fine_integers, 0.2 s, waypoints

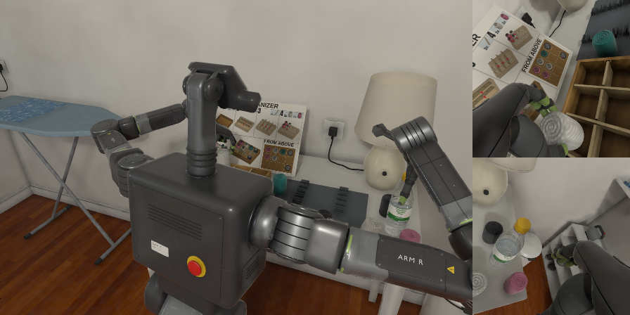R 410 -414 233, 0 0 -100, 86 -50 0, 96, tips 15 -12 123, 21 106 124, 4 106 125, -13 107 122, -28 104 102. L 526 273 132, 0 0 -100, -81 59 0, 45, tips 16 -15 125, 24 -75 126, 6 -76 126, -10 -43 56, -22 -42 51. Camera -417 -391 738, 74 47 -48, 52 -85 -4
40973,-41426,23298,-27201,-15639,36,9600,1498,-1195,12309,2109,10564,12424,397,10618,12530,-1253,10668,12163,-2814,10436,10223,52647,27278,13181,-14222,27999,-18,4511,1558,-1541,12456,2362,-7538,12551,628,-7566,12555,-986,-4253,5602,-2180,-4160,5106

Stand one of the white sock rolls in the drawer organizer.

40971,-41409,23306,-27198,-15635,31,9600,1493,-1193,12310,2112,10562,12425,393,10616,12531,-1256,10666,12164,-2816,10434,10224,52624,27257,12044,-14225,28004,-9,3057,1608,-2803,12277,2285,-6989,12491,625,-6962,12421,-1003,-4201,5614,-2143,-4161,5101
